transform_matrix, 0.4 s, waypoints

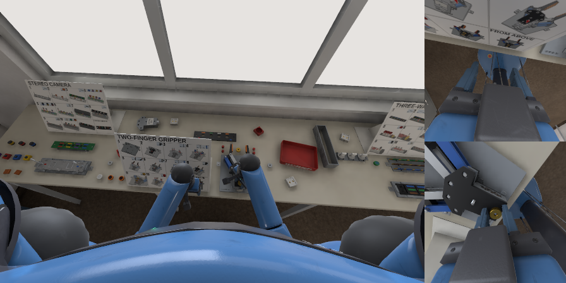R 360 -128 75, 0 0 -100, -81 -59 0, 31. L 305 107 101, 0 0 -100, -5 -100 0, 72. Base. Camera 98 2 886, 51 1 -86, 2 -100 0
right matrix: 0.589 -0.808 0.001 0.360 -0.808 -0.589 -0.001 -0.128 0.001 0.000 -1.000 0.075; gripper: 0.031
left matrix: 0.999 -0.048 0.002 0.305 -0.048 -0.999 0.003 0.107 0.002 -0.003 -1.000 0.101; gripper: 0.072
base: 0.000 0.000 0.000

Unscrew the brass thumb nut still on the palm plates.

right matrix: -0.307 -0.952 -0.002 0.359 -0.952 0.307 -0.001 -0.128 0.002 0.001 -1.000 0.075
